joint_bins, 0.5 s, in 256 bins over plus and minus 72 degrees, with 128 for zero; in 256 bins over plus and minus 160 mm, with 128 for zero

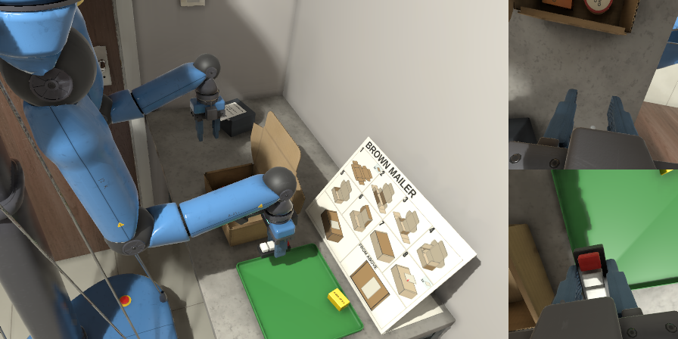R joints -2 4 99 0 -97 1, 484 -207 903, 11 0 -99, 0 -100 0, 33. L joints 3 0 112 4 -112 -90, 425 220 951, 0 -7 -100, -100 -3 0, 40. Torso joints 788. Base. Camera 135 -760 1726, 32 68 -66, 93 -35 9

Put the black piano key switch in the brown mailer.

98 140 115 125 128 156 0 128 128 128 128 128 128 109 128 128 128 128
